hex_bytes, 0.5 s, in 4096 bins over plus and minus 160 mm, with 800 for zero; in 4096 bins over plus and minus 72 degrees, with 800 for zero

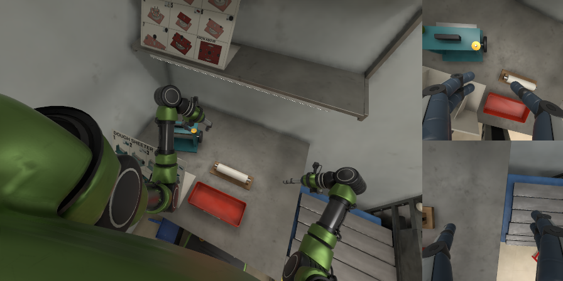R 426 805 262, 8 98 16, 96 -3 -27, 126, tips 0 -75 146, 12 74 147, -12 74 147. L -58 634 474, 9 98 19, 98 -6 -19, 62, tips 0 40 145, 12 -39 147, -12 -39 147. Base. Head 26 57. Camera 1808, 0 84 54, 100 0 0

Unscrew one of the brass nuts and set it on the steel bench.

8008008008008008000008008008008008008008008008008E67369808127B17FF84E80080080080080D8018008187FE800800800800800
